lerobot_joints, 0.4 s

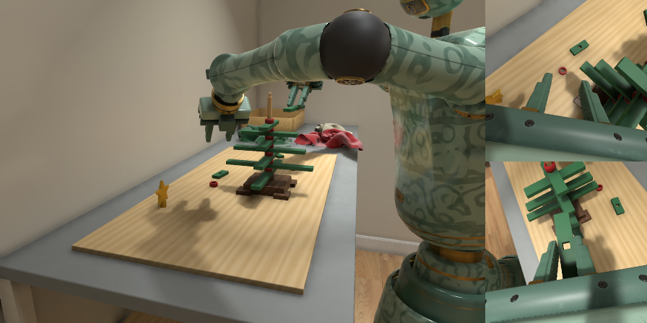R joints 116 78 -86 134 -89 67 -26, 428 -189 229, 29 61 -74, 90 -44 -1, 23. L joints 117 32 -107 88 -75 47 -35, 623 43 171, 26 -63 -74, -93 -37 -1, 40. Torso joints 228. Base. Camera 467 888 341, 11 -96 -26, -99 -11 0
{"right_j1.pos": 115.5, "right_j2.pos": 77.9, "right_j3.pos": -86.0, "right_j4.pos": 134.4, "right_j5.pos": -89.4, "right_j6.pos": 67.4, "right_j7.pos": -25.9, "right_grip.pos": 21, "left_j1.pos": 116.8, "left_j2.pos": 32.2, "left_j3.pos": -107.0, "left_j4.pos": 88.1, "left_j5.pos": -75.4, "left_j6.pos": 46.7, "left_j7.pos": -35.0, "left_grip.pos": 37, "t1.pos": 227.7, "forward.pos": 0.0, "left.pos": 0.0, "turn_left.pos": 0.0}

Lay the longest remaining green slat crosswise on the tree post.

{"right_j1.pos": 122.4, "right_j2.pos": 68.3, "right_j3.pos": -83.0, "right_j4.pos": 138.6, "right_j5.pos": -105.3, "right_j6.pos": 73.4, "right_j7.pos": 8.1, "right_grip.pos": 0, "left_j1.pos": 102.3, "left_j2.pos": 22.3, "left_j3.pos": -100.8, "left_j4.pos": 66.8, "left_j5.pos": -68.2, "left_j6.pos": 56.5, "left_j7.pos": -68.8, "left_grip.pos": 37, "t1.pos": 227.8, "forward.pos": 0.0, "left.pos": 0.0, "turn_left.pos": 0.0}
